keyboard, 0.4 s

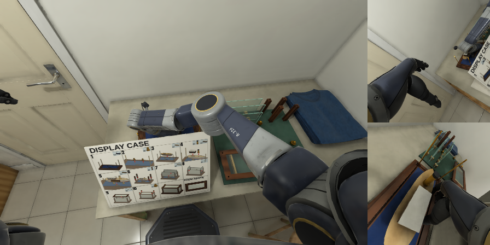R -60 702 375, 1 100 -1, 98 -1 20, 45, tips 14 4 125, 15 85 125, 6 45 65, -10 42 57, -22 41 52. L -451 317 214, 8 98 19, -36 21 -91, 96, tips 15 12 123, 21 -106 124, 4 -106 125, -13 -107 122, -28 -104 102. Base. Head -9 56. Camera 1548, 0 83 55, 100 0 0

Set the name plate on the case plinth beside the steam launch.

R> z8 thumb 0 -14 0 index -1 15 0
